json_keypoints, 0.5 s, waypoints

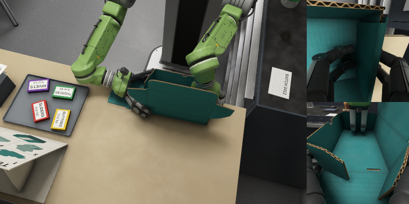R 513 -42 26, -6 96 -26, 100 8 5, 126, tips 19 -84 140, 18 85 140, -18 85 140, -18 -85 140. L 501 159 17, -1 26 -97, -4 97 26, 18, tips 18 20 145, 18 -14 143, -18 -14 143, -18 20 145. Base. Camera 965 71 841, -45 -11 -88, -27 96 2
{"right": {"points": [520.5, -157.6, 57.1, 440.6, -47.4, 22.5, 586.1, -36.4, 30.1], "thumb": [18.6, -84.1, 140.0], "index": [18.4, 84.6, 140.2], "middle": [-18.4, 84.6, 140.1], "ring": [-18.4, -84.6, 140.1]}, "left": {"points": [502.9, 128.4, 133.0, 500.4, 177.7, 21.9, 502.2, 140.8, 12.1], "thumb": [18.3, 20.1, 145.1], "index": [18.4, -14.2, 143.3], "middle": [-18.4, -13.9, 143.4], "ring": [-18.4, 20.4, 145.3]}, "base": [0.0, 0.0, 0.000]}

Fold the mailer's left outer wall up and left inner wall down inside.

{"right": {"points": [520.6, -157.7, 57.0, 440.6, -47.5, 22.3, 586.1, -36.4, 30.0], "thumb": [17.6, -83.1, 141.0], "index": [18.4, 82.1, 141.5], "middle": [-18.4, 84.0, 139.8], "ring": [-18.4, -84.5, 140.2]}, "left": {"points": [503.1, 140.5, 142.5, 500.4, 191.1, 29.4, 503.2, 130.5, 19.0], "thumb": [18.3, 26.3, 146.3], "index": [18.4, -31.9, 147.8], "middle": [-18.4, -34.9, 147.9], "ring": [-18.4, 26.3, 146.4]}}
